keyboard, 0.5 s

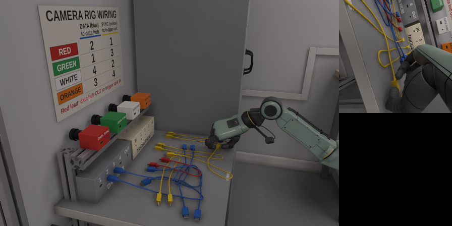R 190 508 938, -19 86 48, -98 -12 -18, 10, tips 22 35 129, 24 76 130, 8 52 82, -13 49 74. Camera 512, 0 36 93, 100 0 0

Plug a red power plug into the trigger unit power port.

> a1 r10 x2 middle 0 1 4 ring 0 0 3
